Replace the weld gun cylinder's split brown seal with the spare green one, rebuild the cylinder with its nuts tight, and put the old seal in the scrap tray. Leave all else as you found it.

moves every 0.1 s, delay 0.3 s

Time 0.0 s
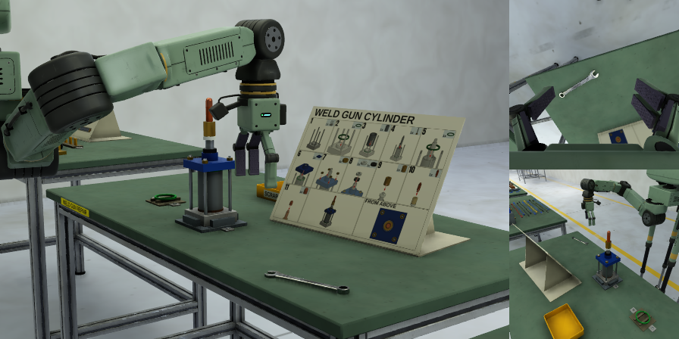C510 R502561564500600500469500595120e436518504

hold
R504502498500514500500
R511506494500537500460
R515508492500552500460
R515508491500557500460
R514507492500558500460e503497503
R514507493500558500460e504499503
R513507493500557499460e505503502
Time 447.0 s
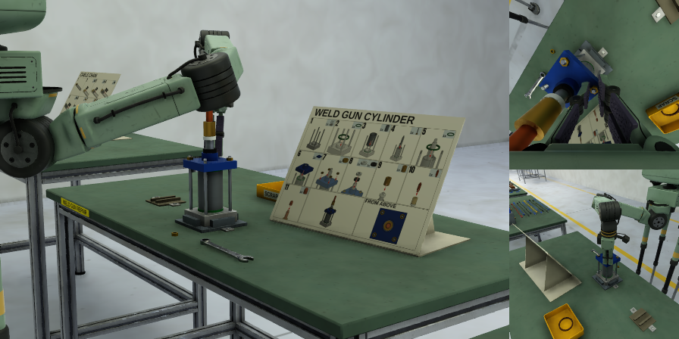C510 R475562677497599486518515597013e480519597

R501501501499536495500
R501501502499545494500
R501501502499546493500
R502501501498546493500
R502501501498547493500
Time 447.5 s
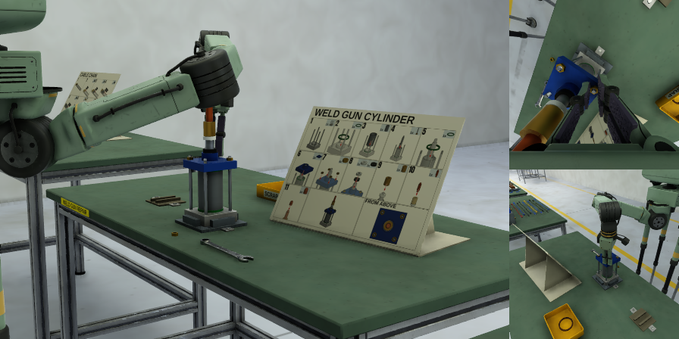C510 R476562677497599486543514589012e479517597

R502501501498547493500
R502501500499544493500e498496500
R502501500499529496500
hold
hold
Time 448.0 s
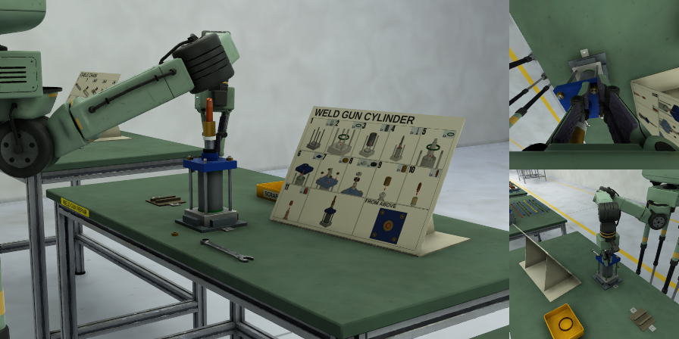C510 R476562678497599485596507527012e476509597

hold
R500501500500500499510
R500501500500500499506
hold
hold
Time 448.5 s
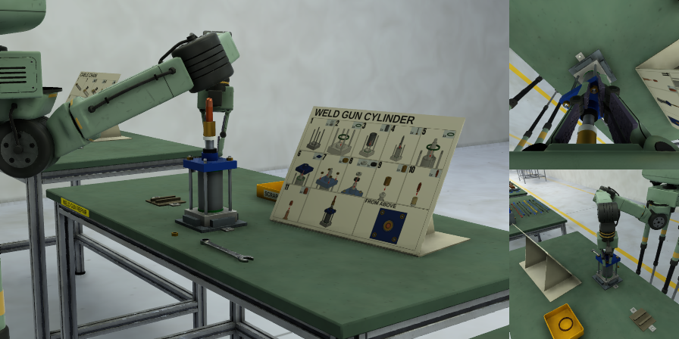C510 R477562678497599485600503502013e476510597

R499496501
R498489503
R491484504501500500505
R478482504
R467486500500504500500e496493501
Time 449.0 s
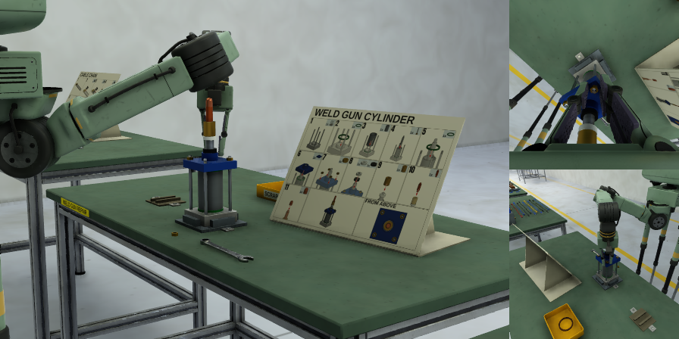C510 R477561678498599485600503502020e476509597

R460491494500510499500e501502497
R459500485502521497500e504505486
R457507476504534496500e505505476
R460514470504543496500e507510469
R468521467505547497500e505511464
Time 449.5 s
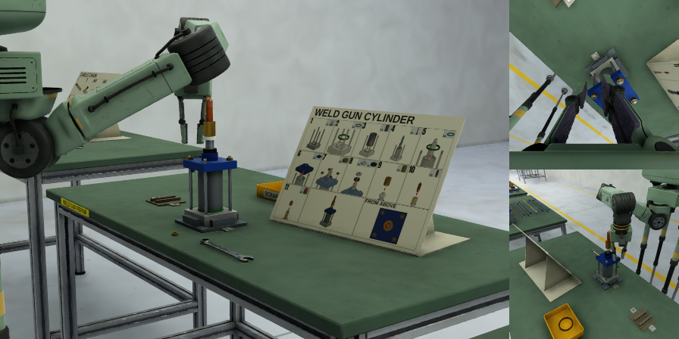C510 R462555677498599487600501492025e475507597

R481527465505547498500e506518460
R493532462505548499500e502516452
R506535463505546500500e495510447
R515538463504543500500e490508444
R520538465504539501500
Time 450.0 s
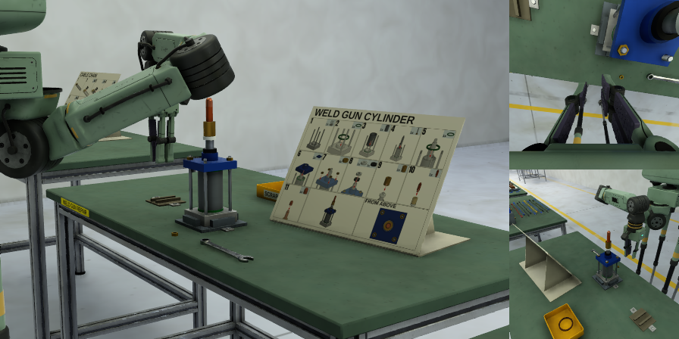C510 R446565661499600497565498424025e477512581

R523539466504537502500
R521538471503531502500
R516538477502525501500
R509528487502515500500
R504513494
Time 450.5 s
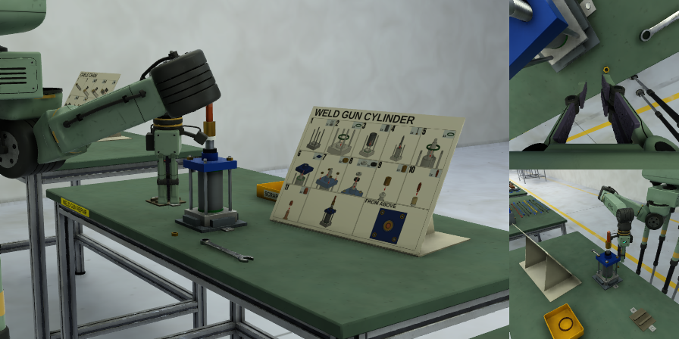C510 R455585643499600506496506400025e472517553

R501502498500501500500
hold
hold
hold
hold
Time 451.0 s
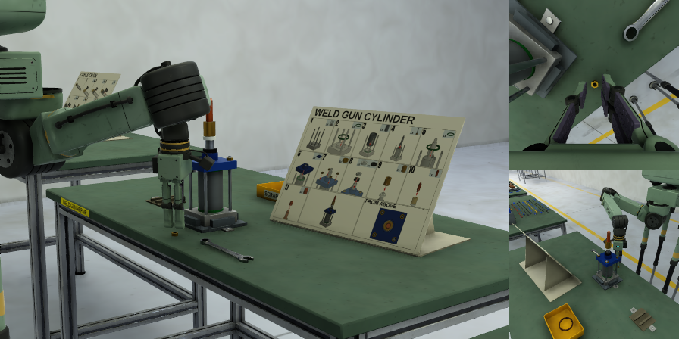C510 R458594638499600508477508403025e469522543

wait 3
R501508500500499500500
R501514501501498500500
R500515501501498500500
R500512500
R500507499
hold
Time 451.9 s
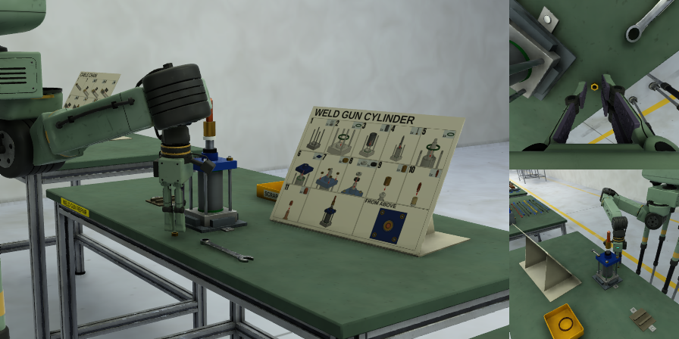C510 R458597638499600508479508403025e469523544

R500502500500500500485
hold
hold
hold
hold
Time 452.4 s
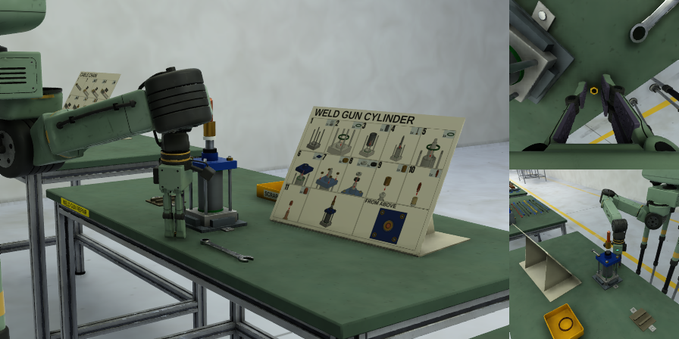C510 R458600638500600509480508402023e470524544

hold
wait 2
R500486501
R501470502500502500500e496490498
R504456505501505500500
R507449508501508500500
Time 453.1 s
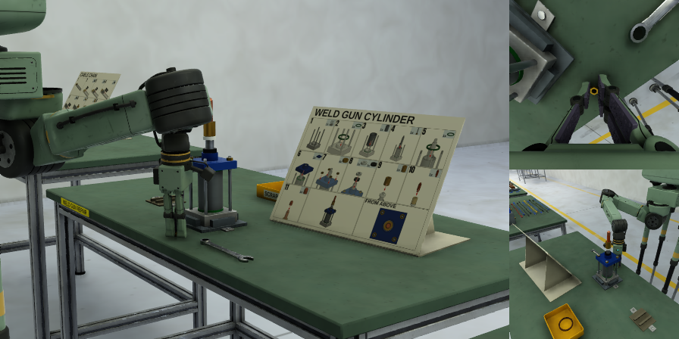C510 R458600638499600509480508402013e470524544

R508445509501507500500e498487505
R508444509501505500500e503497507
R511447509501505501500e502493509
R514452510501506501500e499484512
R520461514501507500500e503488515
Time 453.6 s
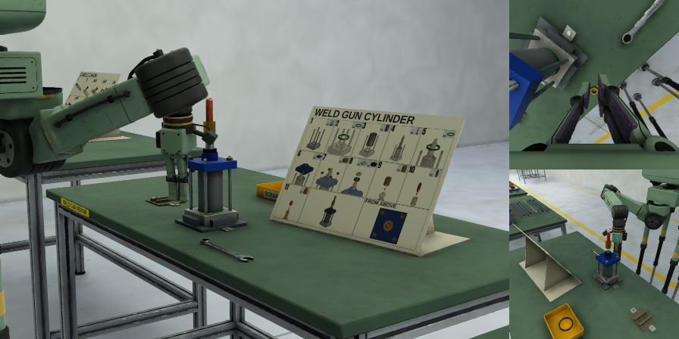C510 R461578641501599510472510405013e467517544

R524473517501509499500e511502519
R522487518501508500500e512506518
R515499516501505500500e508503514
R508502509501503499500
R503501503
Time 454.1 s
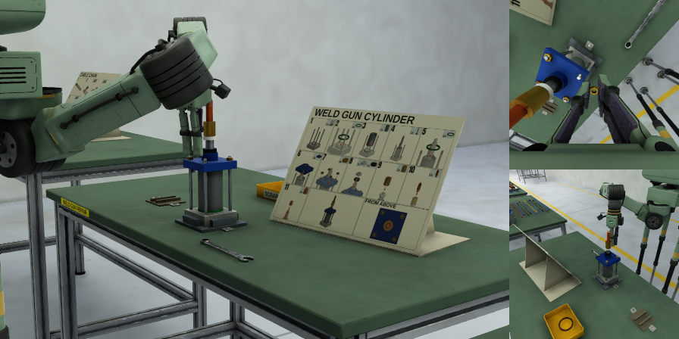C510 R469555647502599512460512409013e470514551

hold
hold
hold
hold
hold
hold
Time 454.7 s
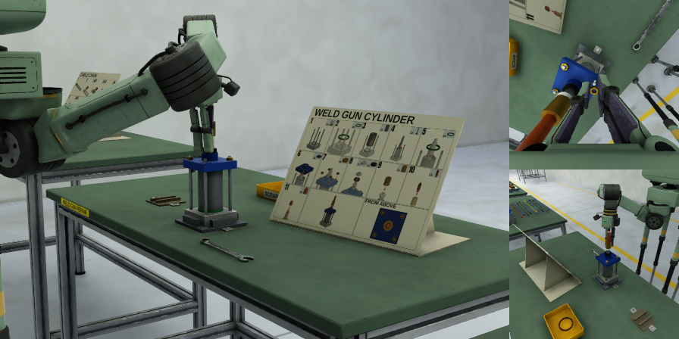C510 R474555651503599513456513411013e472514555

hold
R501508501498500501500
R503515502497500501500
R502515502
R501510501
R500505500
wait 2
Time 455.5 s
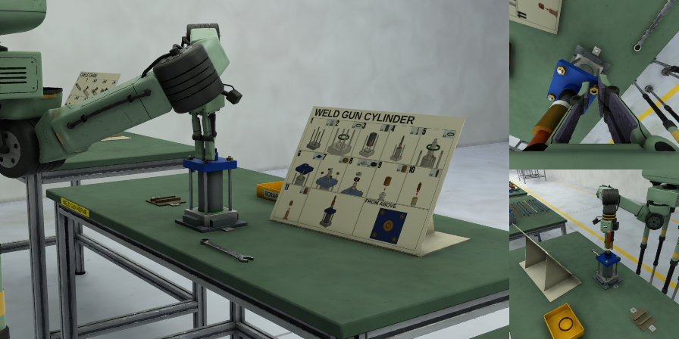C510 R474560652502599511456510411013e473515556

R499501499501523502500
R498502498502545505500e495494493
R498501498504555506500e496499492
R498501499504552507500
R498499499503533504500
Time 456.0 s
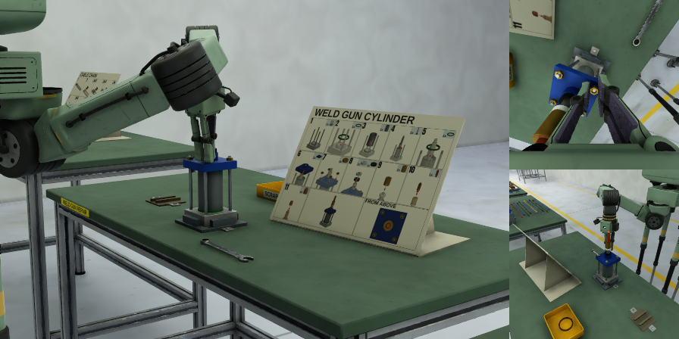C510 R474561651502599511437510423013e472514556

R499497500
hold
R500497500500500501500
hold
hold
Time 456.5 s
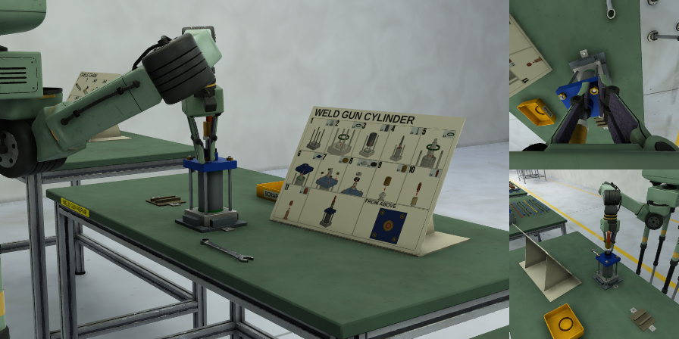C510 R473561651503599514404507472013e469511552

R500498500501500499510
R500498500501500499506
R500498500500500500500
hold
R500501500500496500500
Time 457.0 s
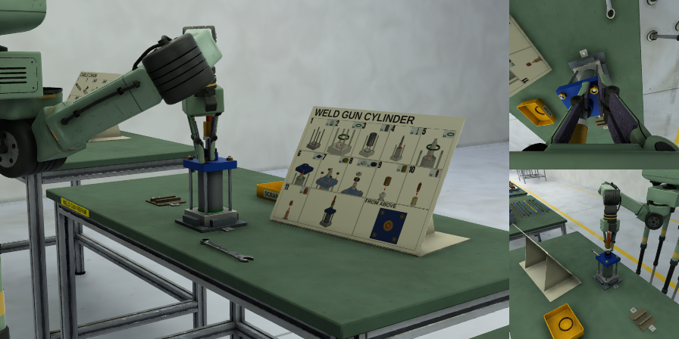C510 R473560651503599515404507472014e469511552

R501502501500477497500
R502503501499456493500e512523505
R503503502498446492500
R502501503498444492500
R501500503498443491500
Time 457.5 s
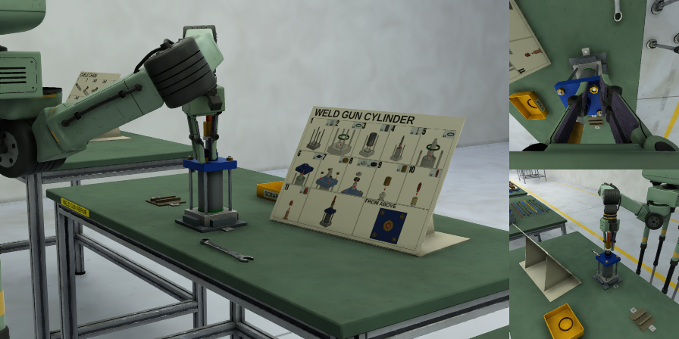C510 R474560651502599515413510451019e470513552

R500500503499444491500
R499500503499444492500e509521509
R499500503498442491500e506512507
R499500502498443491500e502502504
R499499502498447492491
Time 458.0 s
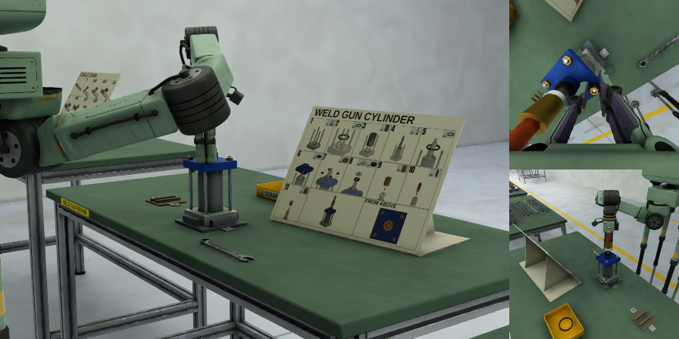C510 R474561652503599515498515401019e476525556

R499500502499465495500
hold
hold
hold
hold
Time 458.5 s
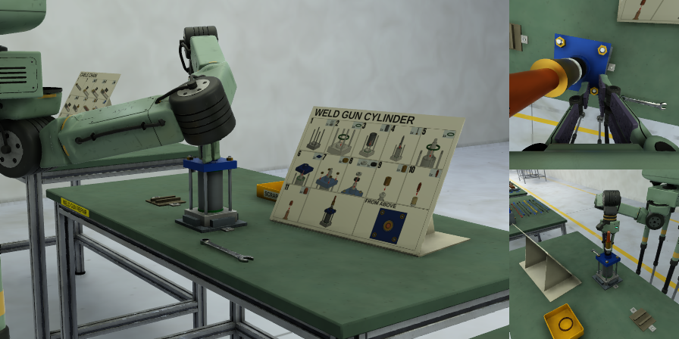C510 R474561653503599514573508432013e478529559

R500500499500504501497
R500500499501523504497
R501500498501544507506
R501500497502554508500
R500500497502556508500
R500500497501557508500
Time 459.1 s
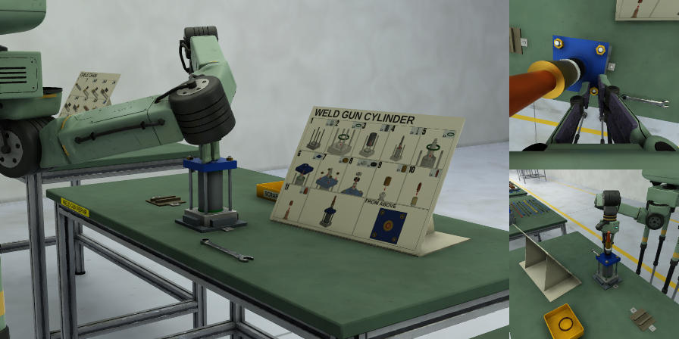C510 R474561653503599515563510423013e478528559

R499500497501556509500e490480494
R499500497502557509500
R498500498502557509500e495493496
R498500498501558508500e497494498
R498500499501552508510
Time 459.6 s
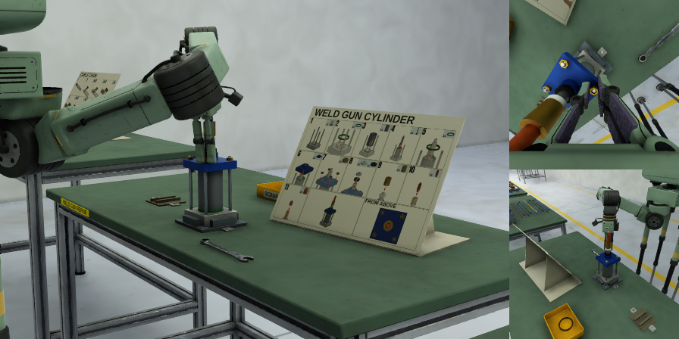C510 R474561652503599514467515407013e473517554

R499500499501534505506
hold
hold
R500500500500496500500
R501499501499477497500
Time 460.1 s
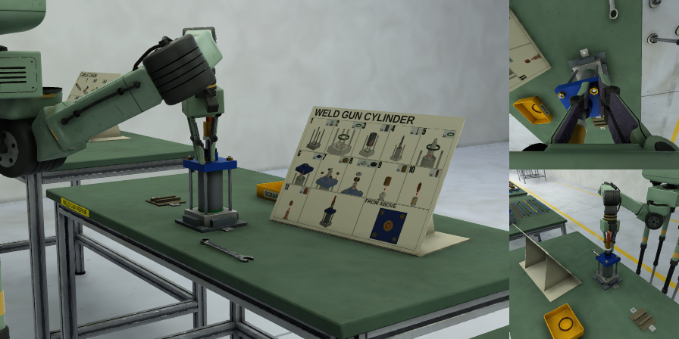C510 R473561651503599515405507470016e469511552

R502500501499456493500
R502500502499446492500e513525506
R501500502498443492500
R501500503498443491500
R501500503499443491500
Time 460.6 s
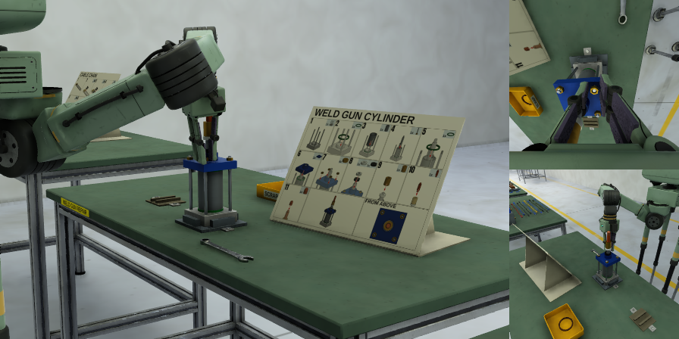C510 R474561651503599515418511443019e471515553

R500499503499443491500e509521509
R500500503498443491500
R499500503498443492500e502502504
R498500502498447492491
R499499501499467495500
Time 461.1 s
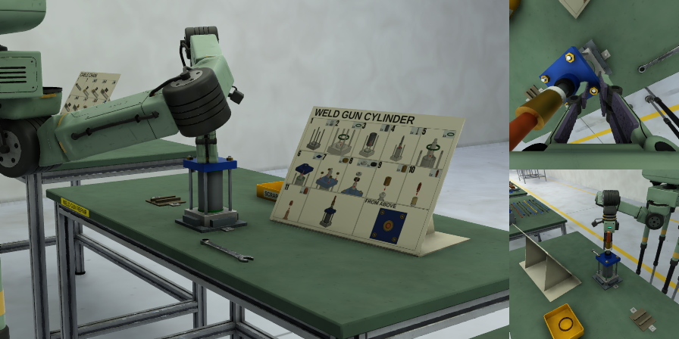C510 R474561652503599515509515402019e477527557

hold
hold
R500500500500504500500
R501500499501523503497
R501501498502544506497
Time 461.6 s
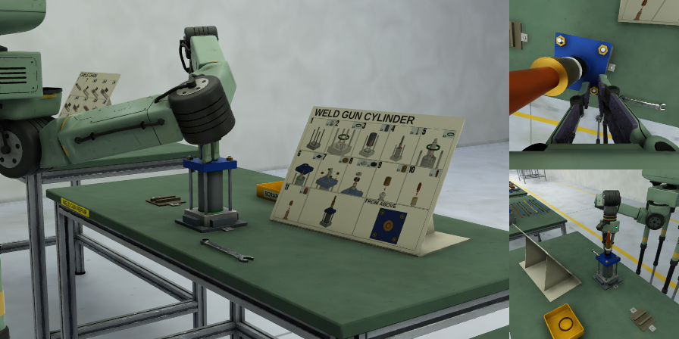C510 R474561653502599514573508432013e478529559

R501501498502555508506
R501501497501556509500
R500501497501558509500
R500500497501558508500e490480493
R499500497502556508500e494491494
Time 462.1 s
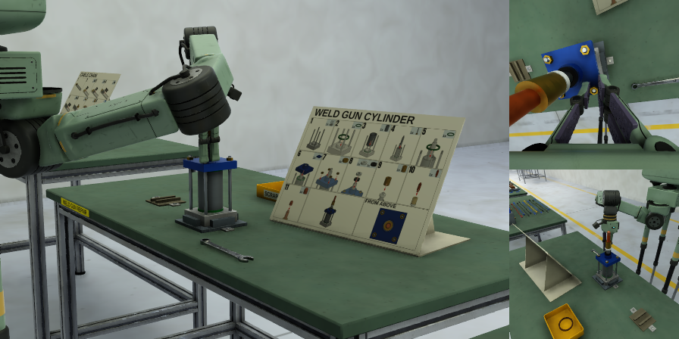C510 R474561653503599515529514405013e476524556

R499500498502556509500e497496496
R498500498502556509500
R498500498501553508500e490481497
R499500499500533505500
R500500499500513502500
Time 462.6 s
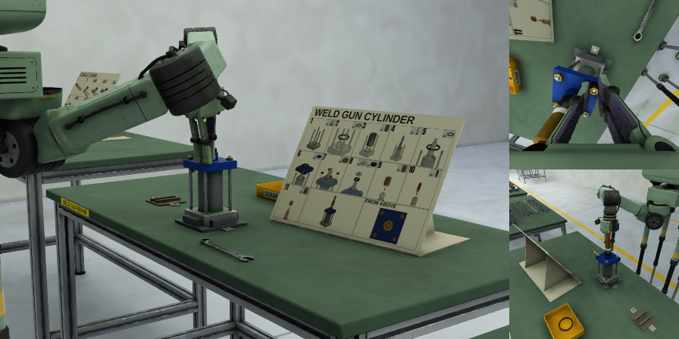C510 R474561651503599515431513429013e472516553

hold
R500500500
R500500500500500500510
R500500500500500500506
hold
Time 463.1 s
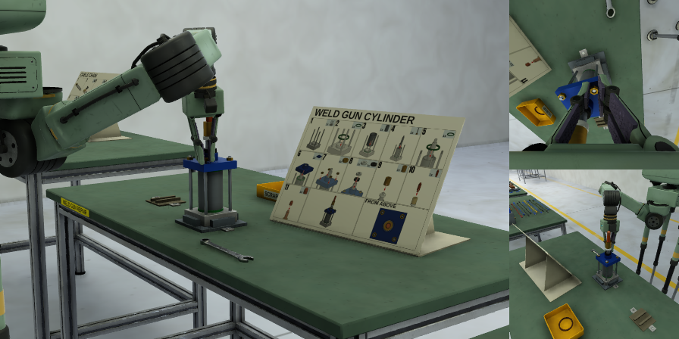C510 R473561651502599515404507472013e469511552

hold
R500500500500496499500
R501500501499477496500
R502500501499456493500
R503500502498445492500e513525506
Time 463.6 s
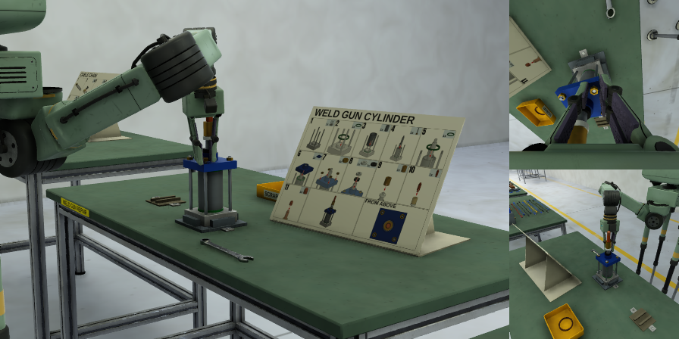C510 R473561651502599515404507472019e469511552

R502500502498443492500
R501499503498443491500
R500500503499444491500
R500500503498444492500e510521509
R500500503498443492500
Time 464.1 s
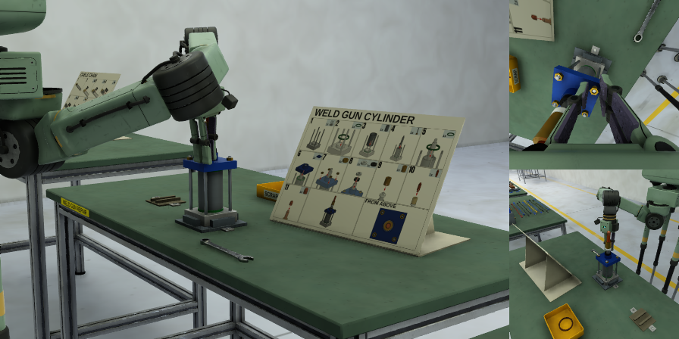C510 R474561652502599515449514415019e473520554

R499500503498443491500e503504504
R498500502499447492491
R499499501499466495500
R500500501500487498500
hold
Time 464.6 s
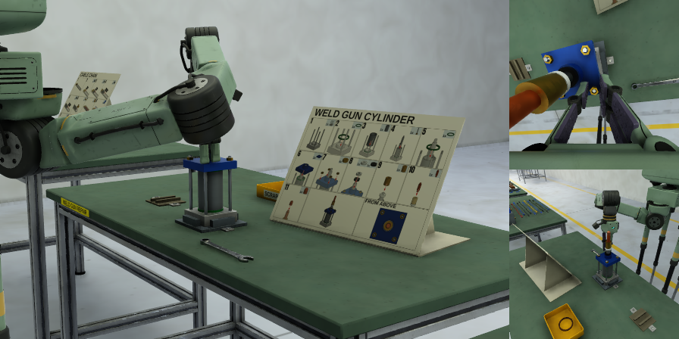C510 R474561653503599515549512413019e478528558

R500500500500504501500
R501500499500524504497
R501501498501544506497
R501501498502555508506
R501501497502556508500
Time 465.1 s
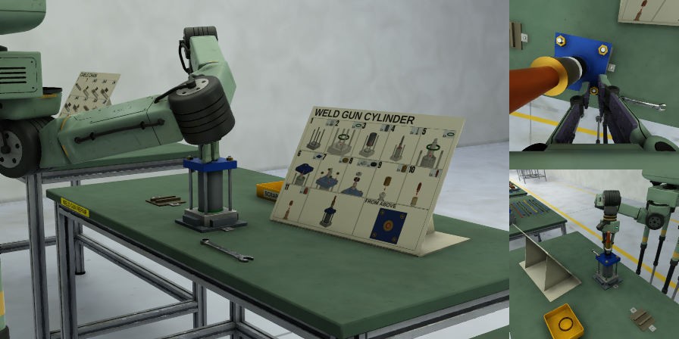C510 R474561653503599515572508431013e478529559

R500501497501557509500
R500500497501557508500
R499500497501557508500e495492496
R499500498502557508500e497496496
R498500498502557509500
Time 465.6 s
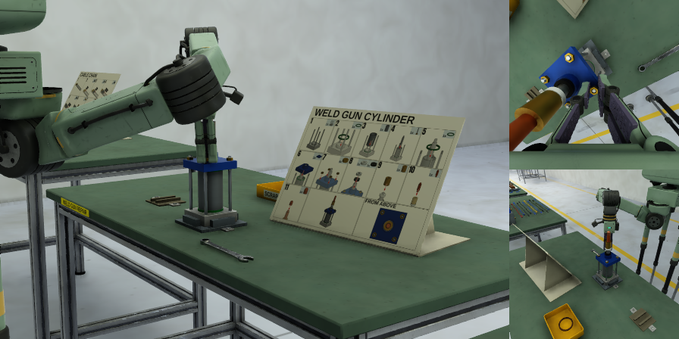C510 R474561652503599515487515402013e473519554

R498500498502553508510
R499500499501535505506
R500500500500512502500
R500500500
R500500500500496499500
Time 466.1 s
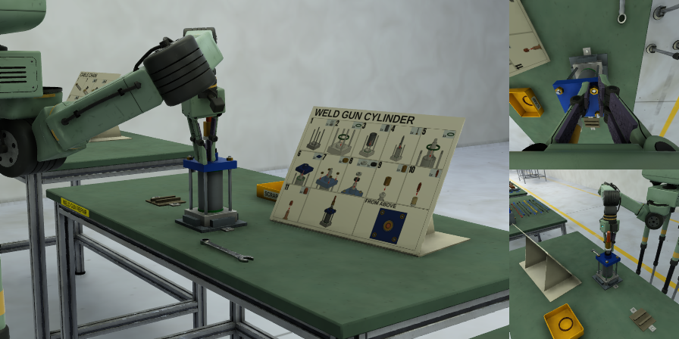C510 R473561651503599515408508462013e469511552

R501500500499477496500e507513502
R502500501499456494500
R502500503499445492500
R502500503498444492500
R501499503498443491500
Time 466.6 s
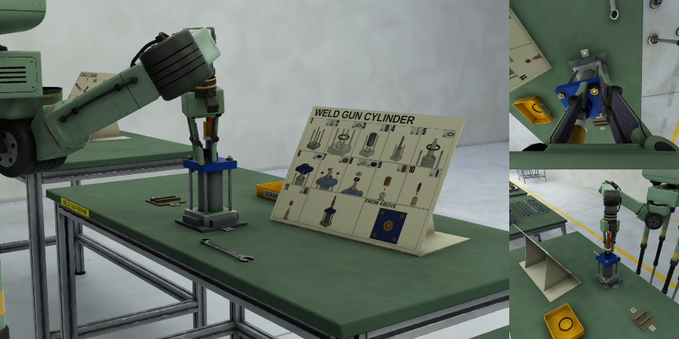C510 R473561651503599515409509460019e469511552

R501500503498444491500e511523508
R500500503499443491500
R499500503498443492500
R499500502498444492500e504507506
R499500502499447492491e501500502
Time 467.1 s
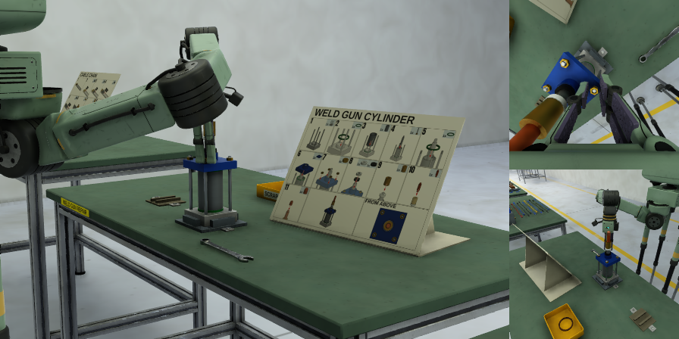C510 R474561652503599515488515402019e475523556

R499500501499466495500
hold
R500500500
R500500500501504500500
R501500499501523503497
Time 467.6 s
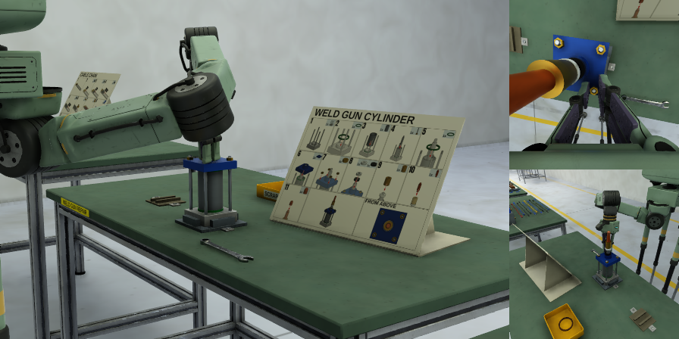C510 R474561653503599515572508431014e478528558

R502500498501544507497
R502500498501555508506
R501500497502557508500
R500500497502558508500
R500500497502557508500e489480493
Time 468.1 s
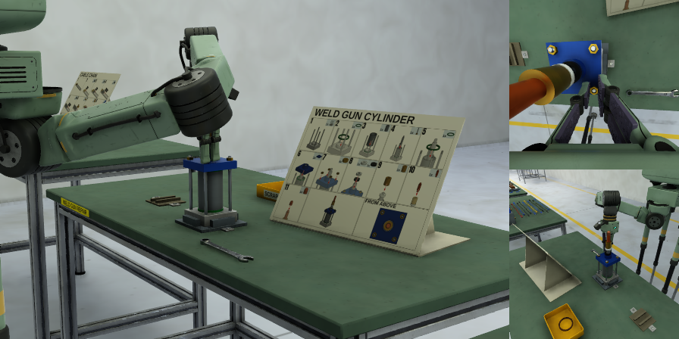C510 R474561653502599514547512413013e476525557

R499500497501557509500e496494497
R499500497501558509500e496495497
R498500498501556509500
R498500498501554508500
R499500499501533504500
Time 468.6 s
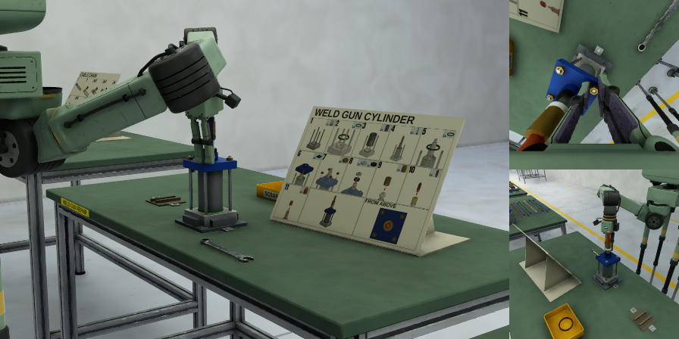C510 R474561651503599515447514416013e472516553

hold
R500500500500502500500
hold
hold
R500500500500500500510
